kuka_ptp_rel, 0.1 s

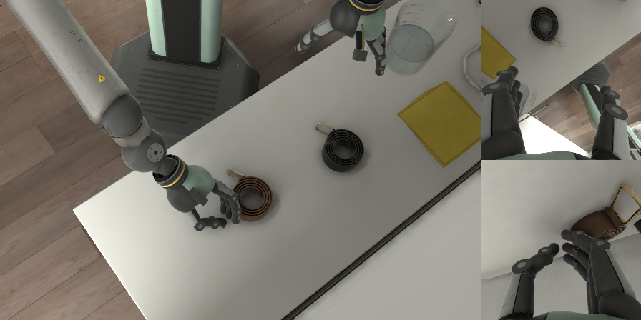R joints 78 -6 -115 49 -22 14 16, 646 221 33, 18 65 -74, -80 54 27, 3, tips 0 -11 145, 23 10 146, 0 10 146, -23 10 146. L joints -11 111 12 134 -75 15 -129, 355 393 224, 0 0 -100, 0 -100 0, 126, tips 0 76 145, 23 -74 147, 0 -74 147, -23 -74 147. Torso joints 755. Camera 966 226 1070, -40 1 -92, -13 99 7

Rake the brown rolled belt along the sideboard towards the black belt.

R: PTP_REL {A1 -0.45, A2 -1.55, A3 0.27, A4 -0.63, A5 -0.36, A6 -0.91, A7 0.33}
R: GRIP(3.4)
